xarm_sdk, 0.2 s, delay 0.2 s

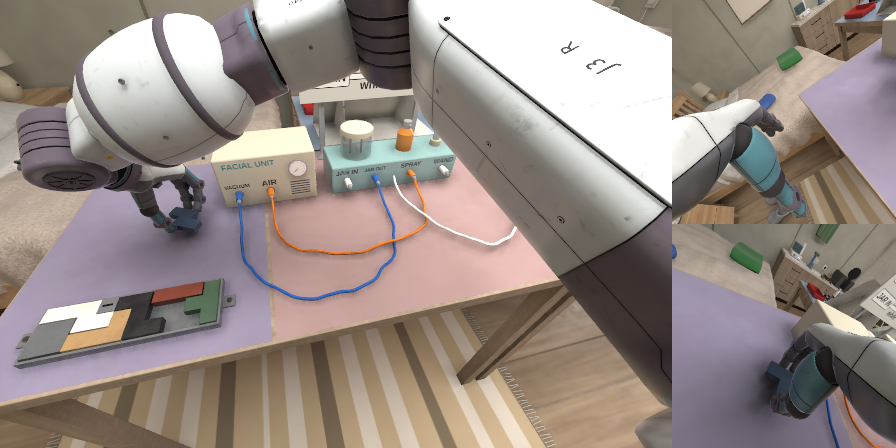R 779 178 846, 3 -2 -100, 87 -50 4, 50, tips 21 23 153, 30 93 154, 6 93 154. L 721 570 982, 2 0 -100, -100 9 -2, 119, tips 21 14 152, 30 -128 154, 6 -130 155. Camera 258 -24 1232, 70 -21 -69, -29 -96 0
right.set_servo_cartesian([779.0, 177.7, 846.0, 177.8, 0.1, 60.3])
right.set_gripper_position(356)
right.move_thumb(21.4, 22.7, 152.9)
right.move_index(30.2, 92.6, 154.4)
right.move_middle(5.8, 93.1, 154.2)
left.set_servo_cartesian([721.1, 570.5, 981.9, -179.0, -0.1, -94.9])
left.set_gripper_position(850)
left.move_thumb(21.0, 13.8, 151.5)
left.move_index(30.2, -128.2, 154.1)
left.move_middle(5.6, -129.9, 154.8)

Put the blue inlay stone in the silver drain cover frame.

right.set_servo_cartesian([725.9, 177.5, 857.6, 176.4, -0.2, 66.3])
right.set_gripper_position(249)
right.move_thumb(22.4, 38.2, 150.2)
right.move_index(29.9, 82.8, 153.4)
right.move_middle(5.9, 87.6, 153.0)
left.set_servo_cartesian([720.9, 570.5, 983.2, -178.9, -0.1, -94.9])
left.set_gripper_position(848)
left.move_thumb(21.0, 14.2, 152.2)
left.move_index(30.2, -129.1, 153.6)
left.move_middle(5.6, -129.3, 154.7)
